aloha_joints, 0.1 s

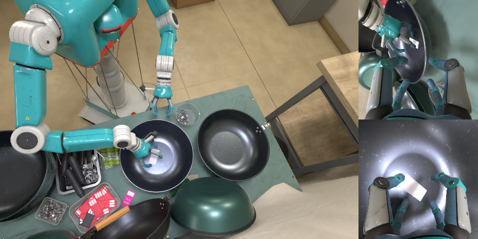R joints 18 57 -35 104 -142 52 -58, 493 -359 37, 56 11 -82, 19 -98 0, 74, tips 0 -44 123, 43 0 123, 0 44 123, -36 0 123. L joints 48 -2 -51 81 -148 58 -130, 446 -189 130, 32 -67 -67, -84 12 -52, 59, tips 0 36 123, 36 0 123, 0 -36 123, -36 0 123. Torso joints 430. Camera 577 -544 987, -5 39 -92, 89 43 13
[0.838, -0.042, -0.896, 1.410, -2.579, 1.012, -2.260, 0.47, 0.000, 0.036, 0.123, 0.036, 0.000, 0.123, 0.000, -0.036, 0.123, -0.036, 0.000, 0.123, 0.315, 1.001, -0.612, 1.821, -2.475, 0.910, -1.010, 0.59, 0.000, -0.044, 0.123, 0.043, 0.000, 0.123, 0.000, 0.044, 0.123, -0.036, 0.000, 0.123, 0.430]

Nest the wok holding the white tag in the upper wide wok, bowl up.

[0.838, -0.041, -0.896, 1.412, -2.580, 1.013, -2.259, 0.47, 0.000, 0.036, 0.123, 0.036, 0.000, 0.123, 0.000, -0.036, 0.123, -0.036, 0.000, 0.123, 0.287, 1.084, -0.549, 1.928, -2.436, 0.942, -0.960, 0.58, 0.000, -0.044, 0.123, 0.043, 0.000, 0.123, 0.000, 0.044, 0.124, -0.045, 0.000, 0.123, 0.430]
